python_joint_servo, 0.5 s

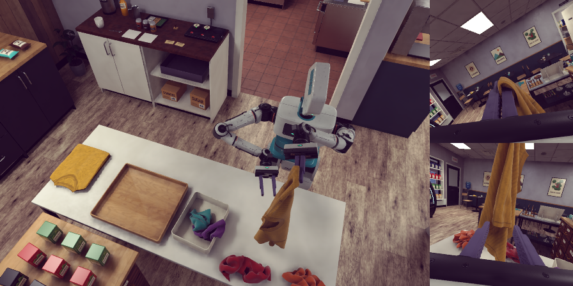R joints 90 44 -117 135 157 75 -71, 525 -75 302, 94 34 -3, 34 -94 0, 54. L joints 123 -5 -73 42 28 -68 36, 710 26 770, 99 13 4, 14 -93 -34, 3. Torso joints 399. Base. Camera 1392 -44 1721, -59 -23 -77, -36 93 -1
right.servo_j([1.573, 0.771, -2.047, 2.358, 2.736, 1.306, -1.240])
right.gripper.move(0.054)
left.servo_j([2.154, -0.095, -1.276, 0.737, 0.486, -1.185, 0.622])
left.gripper.move(0.003)
torso.move(0.399)
base.move(0.000, 0.000, 0.000)

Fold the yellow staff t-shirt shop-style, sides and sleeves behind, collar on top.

left.servo_j([2.154, -0.095, -1.276, 0.738, 0.485, -1.185, 0.623])
left.gripper.move(0.000)
